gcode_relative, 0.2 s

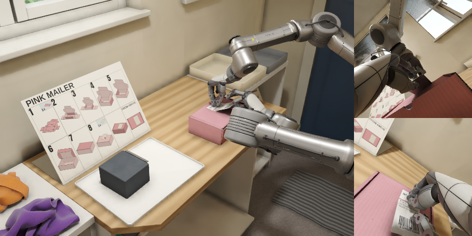R 736 -36 891, -1 1 -100, 98 -17 -2, 0, tips 18 47 133, 26 55 136, 6 53 134, -11 47 60. L 665 -34 908, 90 -6 -44, -44 5 -90, 23, tips 17 -42 135, 28 -83 139, 10 -78 136, -11 -46 60. Base. Camera 169 1100 1591, 48 -71 -52, -83 -56 0

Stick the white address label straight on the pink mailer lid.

T1 M100 (thumb) 0.0 -0.3 -0.1
T2 G91 G1 X0.0 Y0.0 Z0.0 A0.0 B0.0 C0.0 S22.2
